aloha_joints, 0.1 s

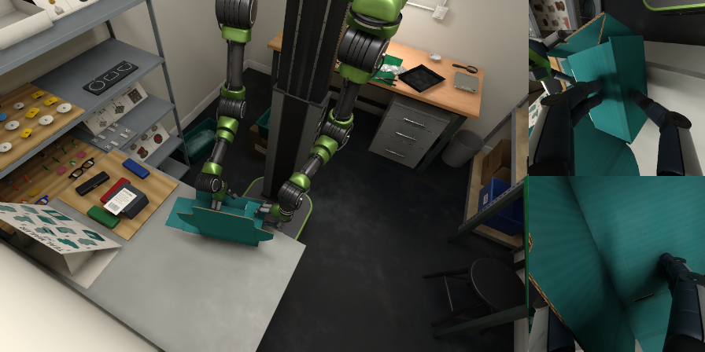R joints -14 6 69 14 -108 8, 415 -94 811, 9 16 -98, 99 4 10, 119, tips 0 -66 148, 12 67 148, -12 73 146. L joints -6 -11 99 -2 -79 -82, 414 102 885, 13 -63 -76, 6 78 -63, 40, tips 0 29 146, 12 -29 147, -12 -28 147. Torso joints 787. Base. Camera 959 331 1979, -55 -24 -80, -48 88 6
[-0.110, -0.199, 1.721, -0.032, -1.382, -1.423, 0.32, 0.000, 0.029, 0.146, 0.012, -0.029, 0.147, -0.012, -0.028, 0.147, -0.239, 0.103, 1.210, 0.240, -1.886, 0.140, 0.94, 0.000, -0.066, 0.148, 0.012, 0.067, 0.148, -0.012, 0.073, 0.146, 0.787, 0.000, 0.000, 0.000]

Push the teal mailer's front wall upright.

[-0.112, -0.199, 1.719, -0.033, -1.383, -1.422, 0.30, 0.000, 0.029, 0.145, 0.012, -0.025, 0.147, -0.012, -0.028, 0.147, -0.227, 0.048, 1.310, 0.244, -1.899, 0.129, 0.90, 0.000, -0.065, 0.148, 0.012, 0.066, 0.148, -0.012, 0.066, 0.148, 0.787, 0.000, 0.000, 0.000]
